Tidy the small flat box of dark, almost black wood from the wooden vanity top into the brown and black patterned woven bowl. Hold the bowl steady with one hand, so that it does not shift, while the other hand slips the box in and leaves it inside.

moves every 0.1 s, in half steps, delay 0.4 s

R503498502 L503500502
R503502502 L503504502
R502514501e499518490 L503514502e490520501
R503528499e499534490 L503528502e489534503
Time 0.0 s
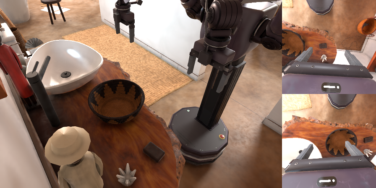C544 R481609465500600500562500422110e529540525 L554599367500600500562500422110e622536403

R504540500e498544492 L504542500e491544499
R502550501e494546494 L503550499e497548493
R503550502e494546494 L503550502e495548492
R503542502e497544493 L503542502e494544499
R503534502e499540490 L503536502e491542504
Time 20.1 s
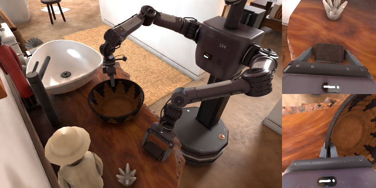C544 R460681456507597476529475408009e511603525 L516698358463582456424500565110e611610381

L503498499500500500460
L503498499500500500490
L502498501500500500490
L502498501500500500490
hold
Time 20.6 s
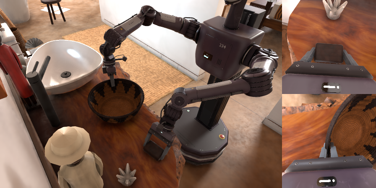C544 R460681456507597476529475408009e511603525 L516698358463582456424500565089e611610381

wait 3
L503496499
L503492499
L503486499
L504484500
L504482500
L502478501
L500478500
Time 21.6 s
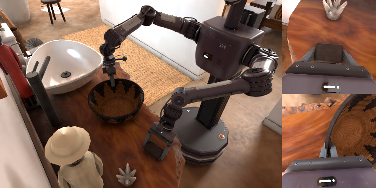C544 R460681456507597476529475408009e511603525 L516697358463582456424500565089e611609381

L502482501
hold
hold
L503498499
hold
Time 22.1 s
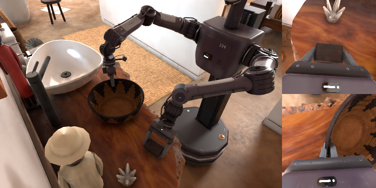C544 R460681456507597476529475408009e511603525 L516692358463582456424500565089e612607381

hold
L502492501
L502486501
L502478501
L502470501
L503464502
L502460504
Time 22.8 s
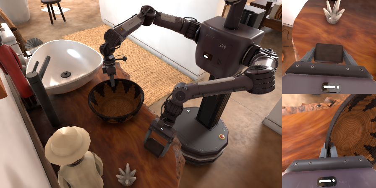C544 R460681456507597476529475408009e511603525 L516691358463582456424500565089e612606381

L499452506500502500500
L494446510500504500500
L492444514500504500500e494474515
L490446517500506500500e493474516
L487450522500508500500
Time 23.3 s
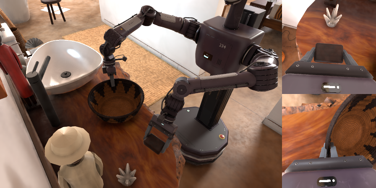C544 R460681456507597476529475408009e511603525 L516682359463582456424500565089e613602382

L484454527500508500500
L478458533500510500500
L475466539500514500500
L473474542500514500500
L471480545499514502500
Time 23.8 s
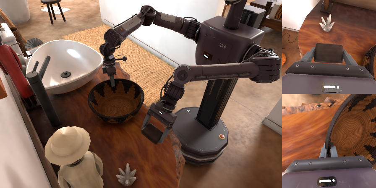C544 R460681456507597476529475408009e511603525 L512668363460582459428500570089e613595386

L470484547499516502500
L470488547502516501500
R503500502 L470492547502516501500
L470496547500516500500
L470496547500516500500
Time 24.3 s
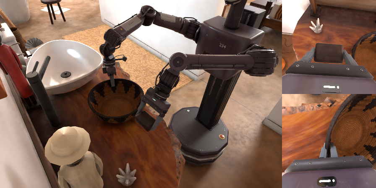C544 R460681456507597476529475408009e510603525 L504660375455582464437501578089e608593391

L470496547500516500500
L470496547499516502500
L470498547501516503500e472504528
L468500546502516501500
L468500546500516500500
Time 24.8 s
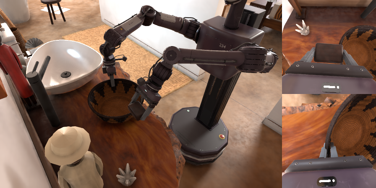C544 R460681456507597476529475408009e511603525 L495659388451582471450500587089e602593396

L469502549500516500500
L470504547500516500500
L471508545499516502500
L470510547499516502500
L472512546500514500500
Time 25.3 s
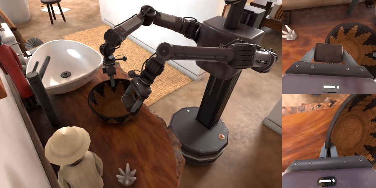C544 R460681456507597476529475408009e511603525 L485659401447582479464500593089e596595404

L473516545502514501500
L474524540502514501500
L477530535500512500500
L483538529499510502500
L487546522499508502500
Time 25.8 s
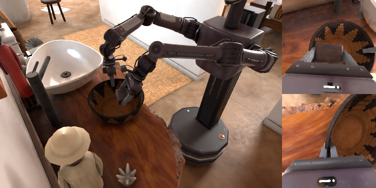C544 R460681456507597476529475408009e511603525 L476662414444582487478500598089e589599412

L491550515500506500500
L496550511500504500500
L499548506
L501546505501502503500
L505542503
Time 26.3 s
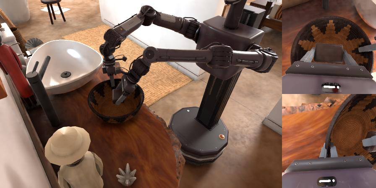C544 R460681456507597476529475408009e511603525 L469673422443582493488500599089e584608418

L504538500
L503532502
L503528502
L504520500500500500500
L504516500
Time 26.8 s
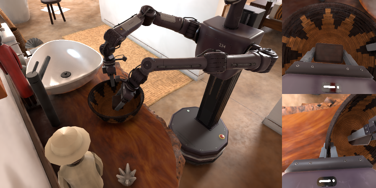C544 R460681456507597476529475408009e511603525 L468686423442582494490500599089e582615418

L505510499
L505508499
hold
hold
hold
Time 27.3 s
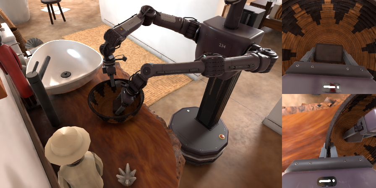C544 R460681456507597476529475408009e511603525 L468693424443582494490500599089e581618418

L504500500
L504504500
L504506500
L504504500
L504504500
hold
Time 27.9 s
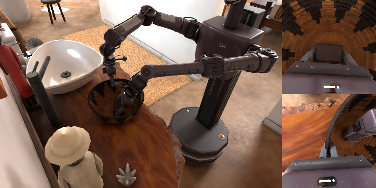C544 R460681456507597476529475408009e511603525 L468695424443582494490500599089e581619419

hold
L504502500498500499515
hold
hold
L505502499500500500500
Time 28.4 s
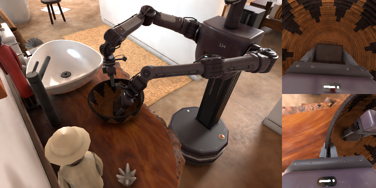C544 R460681456507597476529475408009e510603525 L468696424443582494490500599089e581620419

hold
hold
hold
L504498500
hold
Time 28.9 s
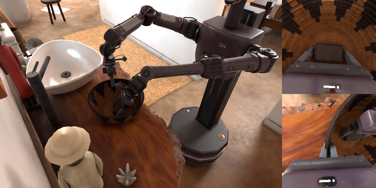C544 R460681456507597476529475408009e511603525 L468696424443582494490500599104e581620419

hold
L504488500
L504476500
L507462497
L509454496
L513444494
L516436493500498500500
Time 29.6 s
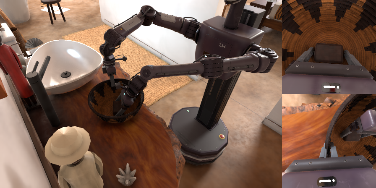C544 R460681456507597476529475408009e511603525 L468694424443582494490500599104e581619419

L519430488
L524430487500496500500
L532430482500494500500e520454482
L538434476500494500500e525454478
L543438470500494500500
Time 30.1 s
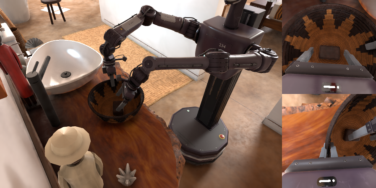C544 R460681456507597476529475408009e511603525 L471679422443582493489500599104e585609414

L549444469501494498500
L555450466501492498500
L561456464500492500500
L562462462500492500500
L562468462500490500500
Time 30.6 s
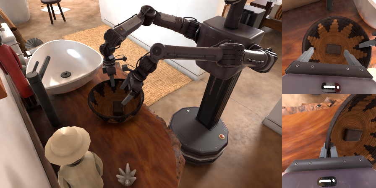C544 R460681456507597476529475408009e511603525 L481661416443582490483500599104e594596406

L565472462500490500500
L566474463501490498500
L566476460501490498500e550482471
L566482460500490500500
L559486463500490500500
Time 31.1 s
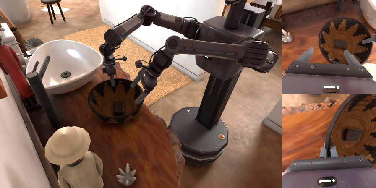C544 R460681456507597476529475408009e511603525 L497651406444582485475500597104e608588394

L551490470501492498500
L538494479
L527496486500496500500
L517498491
L507498497
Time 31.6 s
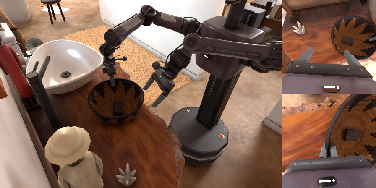C544 R460681456507597476529475408009e510603525 L513647396446582481466500594104e622585386

hold
hold
R503500502506500501533
hold
hold
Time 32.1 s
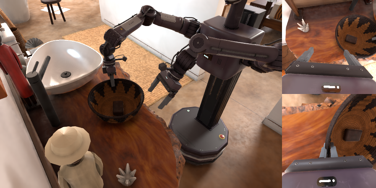C544 R460681456507597476529475408009e510603525 L516646394446582480465500594104e625585385

hold
hold
hold
hold
hold
